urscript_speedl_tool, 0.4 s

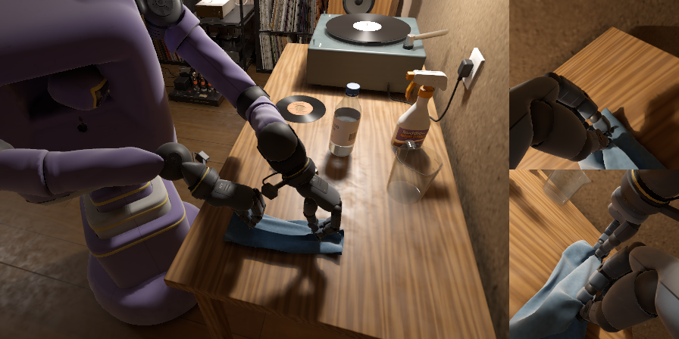R -27 510 384, 25 96 -12, 94 -27 -22, 0, tips 15 33 106, 26 42 107, 7 42 107. L 110 508 356, -4 99 -13, -96 0 29, 0, tips 17 -34 106, 26 -46 106, 7 -46 106. Camera 566, -3 69 72, 100 4 0

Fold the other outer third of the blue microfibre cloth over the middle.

speedl(in_tool([0.085, 0.022, -0.054, -0.20, -0.14, -0.05]), a=5) # right
rq_move(254) # right
set_thumb([0.000, 0.000, 0.000]) # right
set_index([0.000, 0.000, 0.000]) # right
set_middle([0.000, 0.000, 0.000]) # right
speedl(in_tool([-0.078, 0.010, -0.062, 0.02, 0.44, 0.00]), a=5) # left
rq_move(255) # left
set_thumb([0.000, 0.000, 0.000]) # left
set_index([0.000, 0.000, 0.000]) # left
set_middle([0.000, 0.000, 0.000]) # left
